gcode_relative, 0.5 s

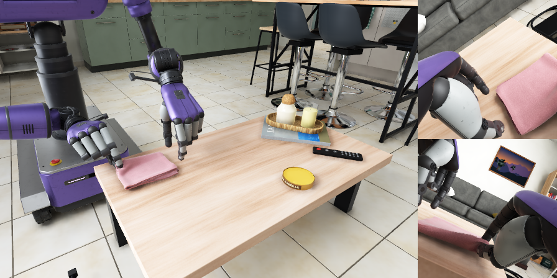R 582 71 39, 70 23 -67, 69 -1 72, 0, tips 27 69 216, 28 99 218, 12 78 109, -18 75 98, -39 73 89. L 638 279 67, -1 -9 -100, -100 2 1, 51, tips 26 -28 217, 26 -135 219, 11 -76 130, -17 -71 115, -37 -68 104. Camera 1441 -99 584, -73 49 -48, 55 83 0

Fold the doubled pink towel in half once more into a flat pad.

T1 G91 G1 X0.0 Y0.0 Z0.0 A0.0 B0.0 C0.0 S0.1
T2 G91 G1 X6.1 Y-3.4 Z0.3 A0.8 B-0.5 C-4.4 S32.6
T2 M100 (thumb) 0.3 -13.4 0.1
T2 M100 (index) 0.2 13.4 0.3
